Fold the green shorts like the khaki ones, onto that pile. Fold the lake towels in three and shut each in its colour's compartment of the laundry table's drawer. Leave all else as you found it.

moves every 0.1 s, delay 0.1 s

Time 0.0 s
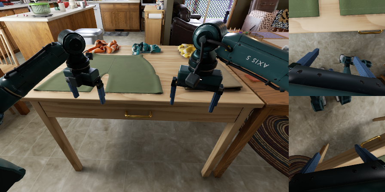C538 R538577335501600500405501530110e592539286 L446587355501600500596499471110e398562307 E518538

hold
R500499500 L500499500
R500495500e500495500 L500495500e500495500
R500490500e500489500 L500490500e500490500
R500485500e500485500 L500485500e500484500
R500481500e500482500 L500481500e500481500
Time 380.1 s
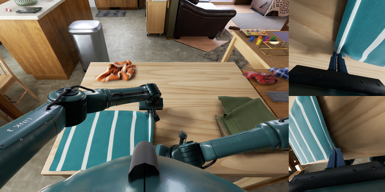C548 R510649298457587522586547481003e602571291 L507654360499597526400500498004e451572305 E500548

R499486502502497499500 L496481502500497499500
R498482502502496498500 L495473502500497499500
R498477503502495498500 L493467504501496499500
R499472504503494497500e499480510 L491464505501495498500
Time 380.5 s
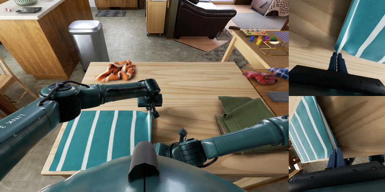C548 R509644298457587523587546485003e602568293 L505647361499597526400501495004e446569307 E500548

R500469505504493496500e500476511 L488463505501493498500
R501468505505491496500e499474510 L487464505501492498500
R501467506505491496500e500471510 L485465505502491497500
R501465508505491496500e499469509 L482465505502491497500
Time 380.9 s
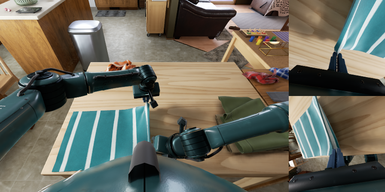C548 R509631300459588524590543497003e602559297 L501631362499596528401504485004e438561309 E500548

R501464509506490495500e499467508 L480466506502491497500
R501464509506490495500e499467506 L480466506501491497500
R501465508505490496500e500467503 L480467504501491498500
R502465509505490496500 L480466503502491498500
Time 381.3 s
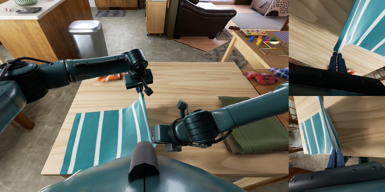C548 R510615304461589526592536513003e602545300 L493616365500595531404509472004e428555310 E500548

R502465510506490495500 L480466502502491497500
R502466511506489494500 L480466501502490496500e479483496
R502466512507488494500 L479466500502489496500
R503466513507487495500 L479466500502488497500
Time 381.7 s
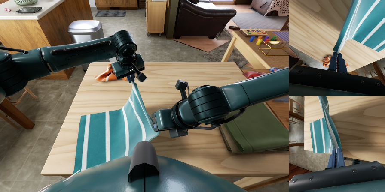C548 R511600308464589527591528530003e603531299 L484601365500594534410514460004e419548309 E500548

R503467513507487494500e503472492 L479467500502488497500
R503467514507487494500e501474492 L479467500503488496500
R502468515508487494500e502477492 L479469499502488496500
R502469516508487494500e502481492 L480469499502488496500
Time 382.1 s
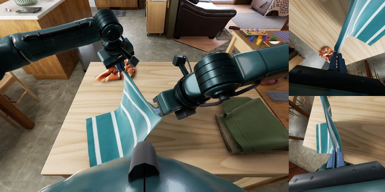C548 R512586314466589530585516550003e604520296 L475587365499593537419521445004e411542306 E500548

R502471515507487494500e501484493 L481470499502488496500
R501472515507487494500e500487494 L481472499502488496500
R500473516508487494500e499488495 L481474498503488497500
R500474516508487494500e498489496 L482475497503488497500
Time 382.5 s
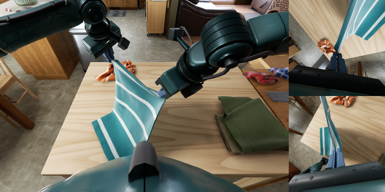C548 R512573320467588533575503566003e604513293 L466574365498592540432528433004e405537303 E500548

R500475517507487494500 L483475496502488496500
R500476517507487494500 L483476495502488496500
R499478518507487494500 L483478494502489496500
R499479518508487494500 L484477494503489496500
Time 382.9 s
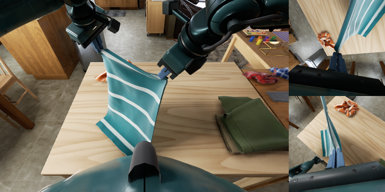C548 R512562327468587537561489579003e603509292 L459563363495590543446534423004e400533300 E500548

R498479518508487494500 L485478494502488497500
R499479518508487494500 L486480494502488497500
R499480519508487494500 L487481494502488496500
R497481520507487494500 L487482494502488496500
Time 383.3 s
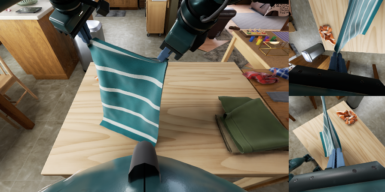C548 R512553335468586540543475587003e602507292 L452554360493589545462540416004e397530297 E500548

R496482519507487494500 L487481494503488496500
R496482519508487494500 L488482494503488496500
R495482520508487494500 L489482493502488496500
R494483520507488494500e489494504 L490483493502488497500e496489494
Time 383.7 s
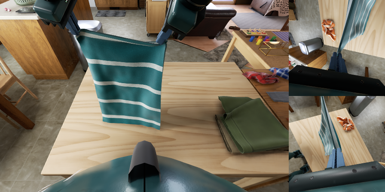C548 R510545344467584543523463590003e599505294 L447546357490588547480545413003e394528294 E500548

R493485518507489495500e490494504 L491486493502489497500e496486492
R494487515506490496500 L492488494502491497500e495486492
R496491512505492497500 L494491495501493498500e497491495
R497494508504495497500 L496494497501495499500e498495497
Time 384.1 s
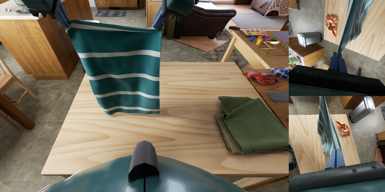C548 R507538351466582546505453588003e594504296 L443540354487587548497548412003e392523292 E500548

R498497504502497498500 L498497499
hold
R500500500
hold
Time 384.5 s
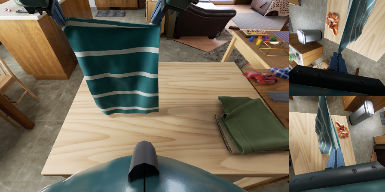C548 R506537353466582546499450587003e593504296 L442538353486586548501549413003e392521291 E500548

hold
hold
hold
hold
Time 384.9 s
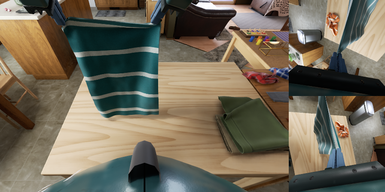C548 R506537353465582546499450587003e593504296 L442538353485586548501549413003e392521291 E500548

hold
hold
B500503500
B499508500
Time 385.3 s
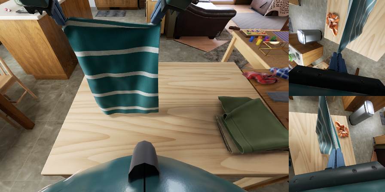C548 R506537353465582546499450587003e593504296 L442538353486586548501549413003e392521291 E500548

B498515501
B498522501
B497527501
L499500500 B497531501
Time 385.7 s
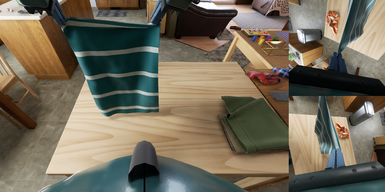C548 R506537353465582546499450587003e592504297 L442538353485586548501549413003e391521291 E500548

B496533501
B496533501
B497532501
B497530501
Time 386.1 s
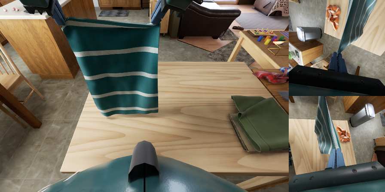C548 R506537353465582546499450587003e593504296 L442538353486586548501549413003e392521291 E500548

R501500501 B497526501
B498520501
B499514501
hold
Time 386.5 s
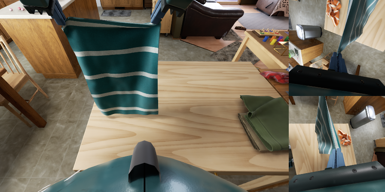C548 R506537354466582546499450587003e593504297 L442538353486586548501549413003e392521291 E500548

hold
hold
hold
hold
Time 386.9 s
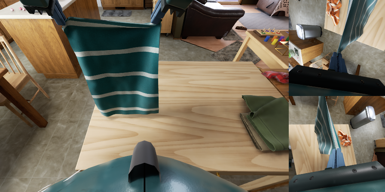C548 R506537354465582546499450587003e592504296 L442538353485586548501549413003e392521291 E500548

hold
hold
hold
hold
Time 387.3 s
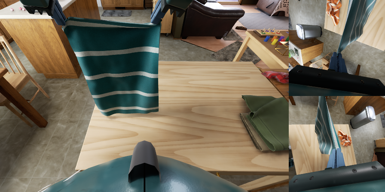C548 R506537354465582546499450587003e593504296 L442538353485586548501549413003e392521291 E500548

hold
hold
hold
hold
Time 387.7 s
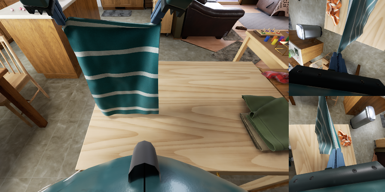C548 R506537354465582546499450587003e593504296 L442538353486586548501549413003e392521291 E500548

hold
hold
hold
hold
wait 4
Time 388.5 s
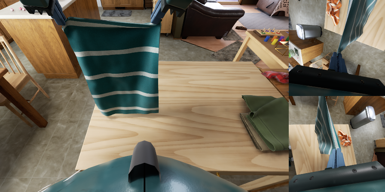C548 R506537354465582546499450587003e593504296 L442538353485586548501549413003e392521291 E500548

hold
hold
R499500505501500500500 L499499505501500500500
R499500510502500500500 L498497510502500500500
R498501516504500500500 L498497516504500500500
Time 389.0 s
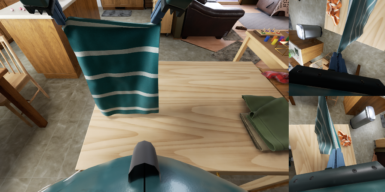C548 R506537354465581547499450587003e592504297 L442538354485586549501550413003e392521291 E500548

R499502521505501500500 L497497521505500500500
R499504525506501500500 L497498526506501499500
R499507526506500500500 L498501527506501499500
R500512522 L499509522504500500500
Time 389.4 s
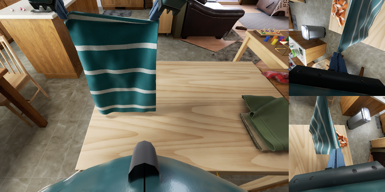C548 R505538363466578552500445583003e590505299 L441537363486583555501555417003e393522292 E500548

R501517515 L500517515
R501520504500500500500 L500522504499500500500
R500522494498500499500 L499523494498500500500
R500520483497500499500 L499519483497500500500
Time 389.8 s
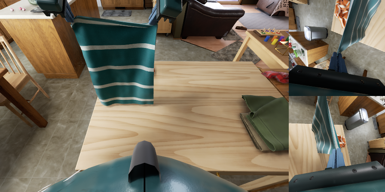C548 R505545369465577554500443582003e589509301 L441543369487581557501557418003e394525294 E500548

R500517476496501500500 L500516476495500500500
R501516472495500500500e509499495 L500515472495500500500e489502491
R501516470494500500500e508498495 L500517470495500500500
R500517472495500500500 L499517472495500500500
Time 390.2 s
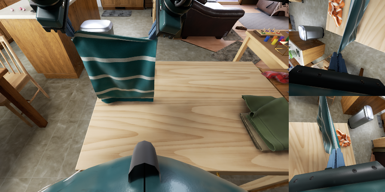C548 R505553360466580550500447585003e592511300 L441551360487584552500552415003e390528291 E500548

R499519475495500500500 L499518475495500500500
R499520478495500500500 L500519477495500500500
R500520479495500499500 L500520478495500500500
R500520478495500499500 L500520478495500500500
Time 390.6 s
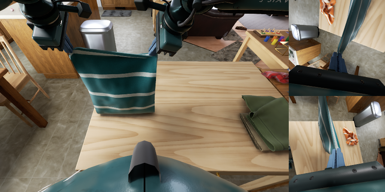C548 R505561349466583544501454589003e595512299 L441559349487588546500547412003e386531287 E500548

R500520478495500500500 L500520478495499500500
R500521479495500500500 L500520479495500500500
R500521479495499500500 L500520479495500500500
R499520479495499500500e502504500 L500521479495500500500
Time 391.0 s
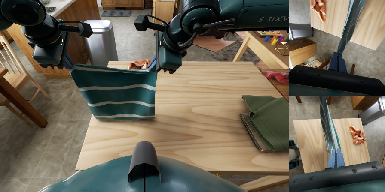C548 R505571339466586537500460592003e597515300 L441568339487591539501540408003e382535283 E500548

R500520479495500500500 L500522479495500500500
R500520479495500500500 L500521479495500500500
R500521479495500500500 L500520479495500500500
R500522479495500500500 L499521479495500500500e495503493
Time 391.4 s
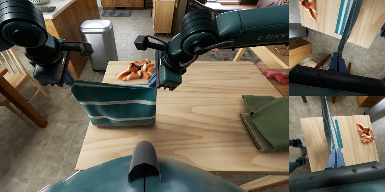C548 R505578331466588532500466594003e597517300 L441576331487593534501534406003e381537281 E500548

R500521479495500500500 L499521480496500500500
R500521479495500500500 L500520479496500500500
R500521479495500500500 L500521478495500500500
R500521479495500500500 L500521480495500500500
